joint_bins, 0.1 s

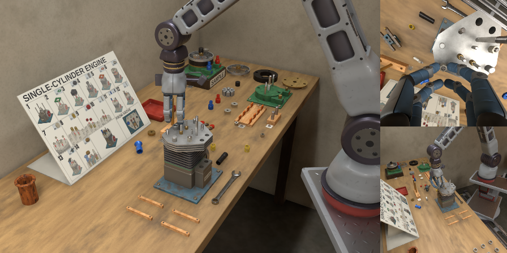R joints 29 24 106 3 51 -115, 745 -240 188, 1 4 -100, 10 99 4, 12, tips 19 -14 145, 18 15 145, -18 8 143, -18 -8 143. Torso joints 399. Base. Camera 752 757 761, -4 -85 -52, -100 5 0

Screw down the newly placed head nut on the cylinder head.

128 128 128 128 128 133 31 128 128 128 128 125 128 128 126 128 128 130 128 128 128 128 128
